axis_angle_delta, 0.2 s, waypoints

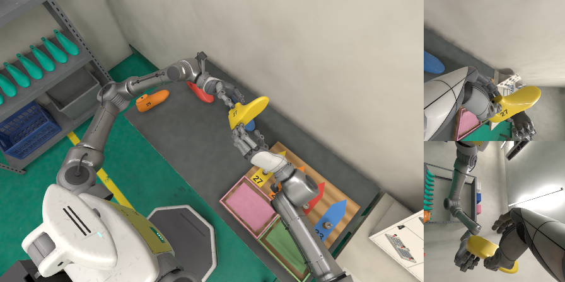R 554 -84 324, 54 83 -14, -61 50 62, 68, tips 12 9 134, 25 93 136, 6 93 135, -11 94 131. L 619 12 311, -47 -87 17, -68 47 57, 15, tips 16 -35 133, 26 -66 135, 7 -67 135, -11 -64 131. Base. Camera 274 -237 978, 26 31 -91, 65 -76 -7

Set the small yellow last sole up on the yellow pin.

right position: 1.6 2.5 -0.8; rotation: 0.60 -0.49 -0.64 1.9; gripper: 6.2; thumb: 0.0 0.6 0.0; index: 0.0 -0.3 0.0; middle: 0.0 -0.2 0.0; ring: 0.0 -0.2 0.0
left position: 0.1 0.0 0.0; rotation: -0.91 0.42 -0.03 0.2; gripper: 0.1; thumb: -0.7 -3.4 -1.5; index: -0.3 1.8 -0.7; middle: -0.1 1.1 -0.4; ring: -0.1 0.4 -0.1
base: 0.0 0.0 0.0
